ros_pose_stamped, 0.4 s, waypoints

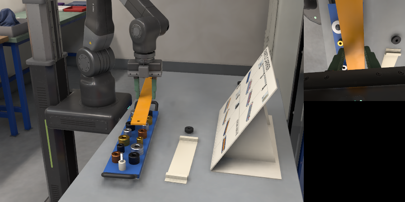R 324 -210 127, 0 1 -100, 99 15 0, 43. Base. Camera 629 -1321 584, -23 89 -38, 97 24 -1
pose: {position: {x: 0.3239, y: -0.2099, z: 0.1266}, orientation: {x: -0.653, y: -0.757, z: -0.004, w: 0.002}}
gripper: {position: 0.0435}
base: {forward: 0.0000, left: 0.0000, turn_left: 0.000}

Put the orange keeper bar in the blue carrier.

pose: {position: {x: 0.3146, y: -0.3144, z: 0.1143}, orientation: {x: -0.670, y: -0.742, z: 0.000, w: -0.001}}
gripper: {position: 0.0335}
